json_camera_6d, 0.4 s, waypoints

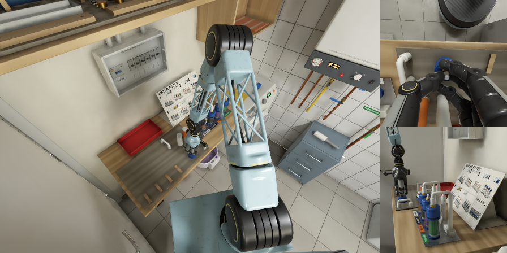R 18 154 1108, -5 65 76, -70 52 -49, 7, tips 0 -9 176, 30 -2 175, 0 21 179, -30 -5 174. Camera 1044, 0 -62 -78
{"arm": {"position": [0.018, 0.154, 1.108], "rotation": [0.709, 0.557, -0.433, -0.704, 0.515, -0.489], "gripper": 0.007, "thumb": [0.000, -0.009, 0.176], "index": [0.030, -0.002, 0.175], "middle": [0.000, 0.021, 0.179], "ring": [-0.030, -0.005, 0.174]}}

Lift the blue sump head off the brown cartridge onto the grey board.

{"arm": {"position": [0.018, 0.155, 1.109], "rotation": [0.709, 0.556, -0.434, -0.704, 0.516, -0.489], "gripper": 0.014, "thumb": [0.000, -0.013, 0.175], "index": [0.030, 0.003, 0.174], "middle": [0.000, 0.025, 0.178], "ring": [-0.030, 0.000, 0.174]}}
